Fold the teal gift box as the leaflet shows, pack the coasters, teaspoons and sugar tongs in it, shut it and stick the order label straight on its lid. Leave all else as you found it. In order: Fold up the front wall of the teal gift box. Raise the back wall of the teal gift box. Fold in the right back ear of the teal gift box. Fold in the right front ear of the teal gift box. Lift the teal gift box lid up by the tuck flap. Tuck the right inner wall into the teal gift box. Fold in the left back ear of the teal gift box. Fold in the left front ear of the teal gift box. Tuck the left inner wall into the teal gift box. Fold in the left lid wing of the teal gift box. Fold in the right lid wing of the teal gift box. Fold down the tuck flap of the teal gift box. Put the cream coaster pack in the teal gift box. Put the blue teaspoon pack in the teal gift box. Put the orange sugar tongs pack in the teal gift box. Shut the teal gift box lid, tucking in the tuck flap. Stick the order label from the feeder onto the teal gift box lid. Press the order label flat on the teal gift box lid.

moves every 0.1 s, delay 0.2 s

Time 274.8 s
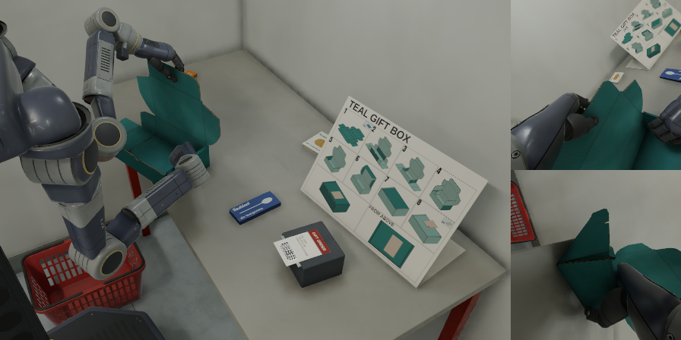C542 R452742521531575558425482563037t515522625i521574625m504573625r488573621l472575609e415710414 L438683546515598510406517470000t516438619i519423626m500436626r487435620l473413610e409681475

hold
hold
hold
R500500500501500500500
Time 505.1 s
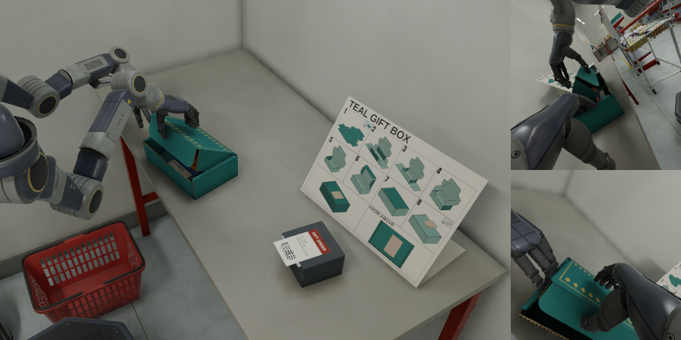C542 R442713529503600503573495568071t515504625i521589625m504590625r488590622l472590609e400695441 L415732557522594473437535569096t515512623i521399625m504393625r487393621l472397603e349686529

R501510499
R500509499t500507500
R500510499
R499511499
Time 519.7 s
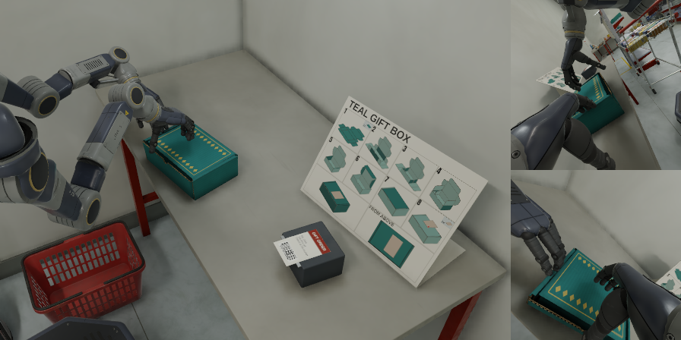C542 R439718526502600502573497568096t511474617i521588624m504591624r488584622l472585609e399698437 L415732557522594473437535569096t515512623i521399625m504394625r487393621l472397603e349686529

R501495499t499500500
hold
hold
Rt500499499 Li500510502
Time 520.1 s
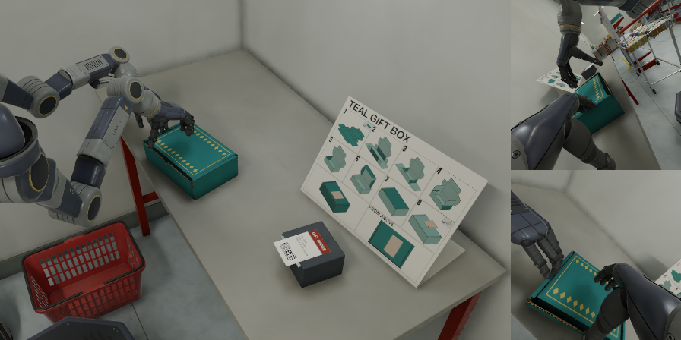C542 R439715526502600502573497568096t511475617i521588624m504591624r488584622l472585609e399697438 L415732557522594473437535569096t515512623i521399625m504394625r487393621l472397603e349686529

hold
hold
Rt500500501 Lm500515501
R500501501t500501501
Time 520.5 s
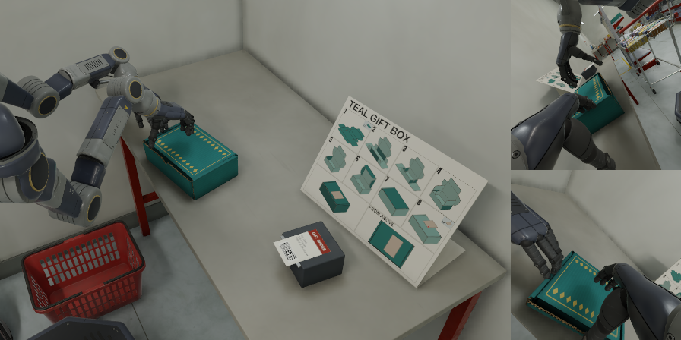C542 R439715526502600502573497568096t510475617i521588624m504591624r488584622l472585609e399697438 L415732557522594473437535569096t515512623i521399625m504394625r487393621l472397603e349686529

R501501502
Rt500494497
Lm500515502
hold
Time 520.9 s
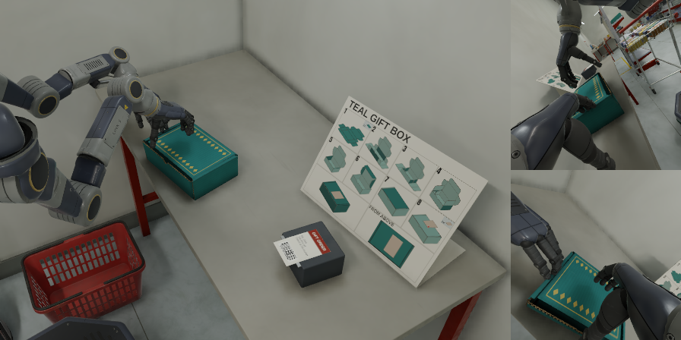C542 R439716527502600502573497568096t511476618i521588624m504591624r488584622l472585609e399697439 L415732557522594473437535569096t515512623i521398625m504393625r487393621l472397603e349686529

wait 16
Lm500516503
Li501510503
hold
hold
hold
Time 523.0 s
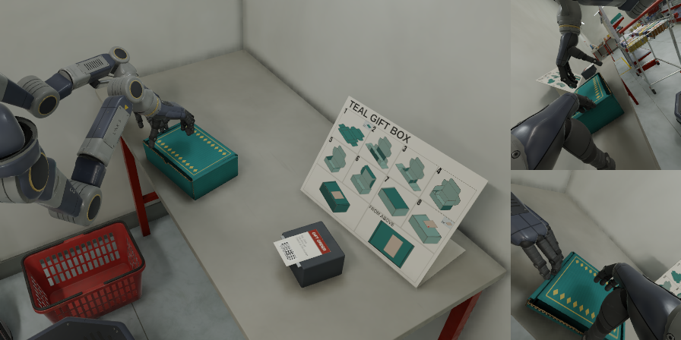C542 R439716527502600502573497568096t511474617i521588624m504591624r488584622l472585609e399697439 L415732557522594473437535569096t515512623i521399625m504393625r487393621l472397603e349686529

hold
Li500508501
hold
Li500507501m500517502
hold
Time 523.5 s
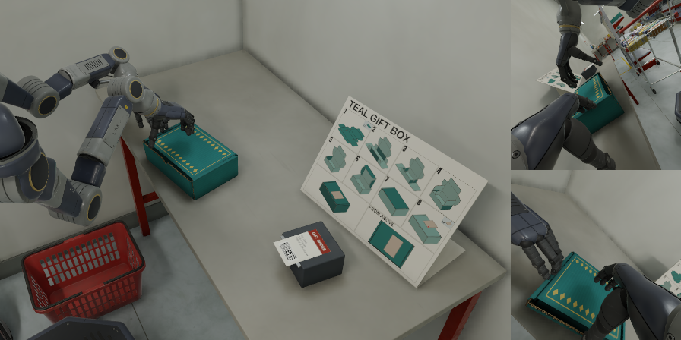C542 R439716527502600502573497568096t511474617i521588624m504591624r488584622l472585609e399697439 L415732557522594473437535569096t515512623i521398625m504393625r487393621l472397603e349686529

Li500508502
Li500509502
Li500510502
hold
hold
Lm500517502
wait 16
Li499510502
Lm500517501
hold
hold
hold
hold
hold
Li500510502
hold
hold
hold
hold
Lm501517502
hold
hold
hold
hold
hold
hold
hold
hold
hold
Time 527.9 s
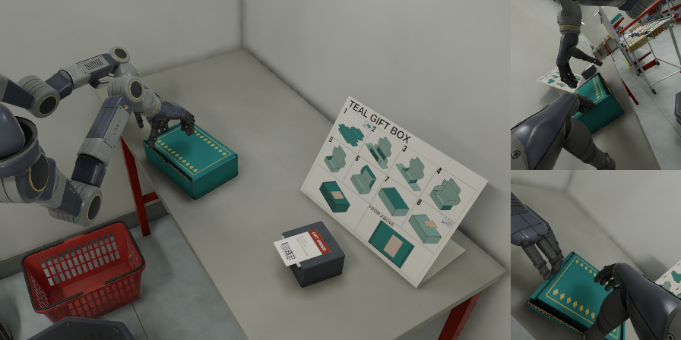C542 R439716527502600502573497568096t511474617i521588624m504591624r488584622l472585609e399697439 L415732557522594473437535569096t515512623i521399625m504394625r487393621l472397603e349686529

hold
hold
hold
hold
hold
hold
hold
hold
hold
Lm501518502
hold
hold
hold
hold
hold
hold
hold
hold
hold
hold
hold
hold
hold
hold
hold
hold
hold
hold
hold
hold
hold
hold
hold
hold
hold
hold
hold
hold
hold
hold
hold
Li499510502
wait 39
Lm501518502
hold
Lm501518502
Lm501518503
hold
hold
hold
hold
hold
Lm501518502
hold
hold
Li498510502
hold
Lm501517502
hold
hold
Li499510502
hold
hold
hold
hold
hold
Lm501517501
hold
hold
hold
hold
hold
hold
hold
hold
hold
hold
hold
hold
hold
hold
hold
hold
hold
hold
hold
hold
hold
hold
hold
Lm501516502
hold
hold
hold
hold
hold
hold
hold
hold
hold
hold
hold
hold
hold
hold
hold
Li500510502
hold
hold
hold
hold
Li499510502
hold
hold
hold
hold
hold
hold
hold
hold
hold
hold
hold
hold
hold
hold
hold
hold
hold
hold
hold
hold
hold
hold
hold
hold
hold
hold
R501500498t504519508i500491501m500493501r500493500l500493500 Lt500502500i499508503m501514501r500498499l500497498
R502499496501500499500t504524508i500486501m500488501r500489500l500489500 L498514497t500503499i499505502m501512501r500497499l500496497
R505497490502501498500i500486501m500488501r500494500l500495500 L498512497i499504501m501512500
R508495484503501498500i500495500m500488500r500495500l500496500 L499510496i499502501
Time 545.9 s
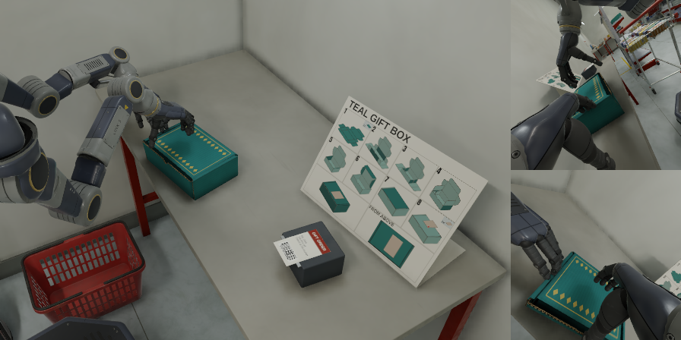C542 R439716526502600502573497568088t513483621i521583625m504587625r488580622l472581609e399697438 L415732557522594473437535569096t515513622i521398625m504393625r487392621l472396603e349686529

R510493478503501497500t500506500i500497500m500495500e497510484 L499506496i499500500m501512501l499496498
R511492474503501496500t500511500m500495500 L499502497i500496499
R512492471504501495500t500511500 L499497497i500495498m501511501
R515492469504502495500t500511500 L499492497i500494498l500500499
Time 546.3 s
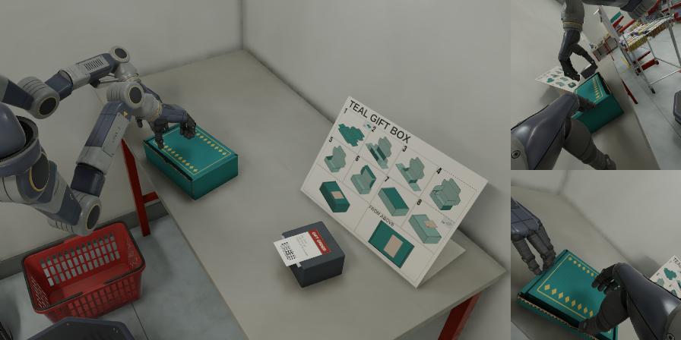C542 R444713518508599507574490567057t515502625i521573626m504574625r488573622l472575609e398702431 L415732557520594474436533569096t515515622i520400626m504393624r487390620l472393600e349687529

R516494468504502495500t500512500 L499487497i500492497m501509501
R515496467504502494500t500512500 L499485498i501493497m500501500
R515498468505502494500t500506499i500497499m500498499 L501484499501499501500m499491499l500499500
R516499469505502494500t500503500i500500499m501500500 L504484500501497500500m499489499l500500501
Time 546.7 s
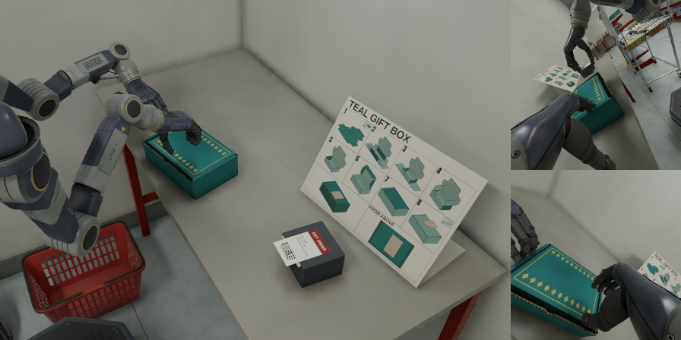C542 R450710506515598512574481564043t515515625i521572626m504572625r488573622l472575609e399707419 L414728556518595476435530570096t515515622i520396625m505403625r487390620l472393600e348688528

R515500470504503494500t500502500i500501500m500501500 L506483500501496500500m499491499
R514500470504503494500 L508484500501494501500
R515500469505503494500 L512484501501492501500
R515499468505502494500 L514484501501490501500l500499499
